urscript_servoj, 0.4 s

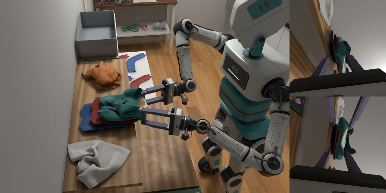R joints 119 4 -133 108 -164 82 44, 634 -18 1161, 100 5 -1, 1 1 100, 54. L joints 52 45 -53 108 12 -24 142, 654 96 1158, 85 -53 0, 0 0 100, 64. Torso joints 400. Base. Camera 910 889 2006, -23 -71 -66, -95 31 0
servoj([2.0801, 0.0769, -2.3184, 1.8777, -2.8537, 1.4299, 0.7593]) # right
rq_move(147) # right
servoj([0.9092, 0.7925, -0.9335, 1.8860, 0.2180, -0.4153, 2.4854]) # left
rq_move(127) # left
set_torso([0.400])
set_base([0.000, 0.000, 0.0000])

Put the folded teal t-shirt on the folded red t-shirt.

rq_move(194) # right
rq_move(185) # left
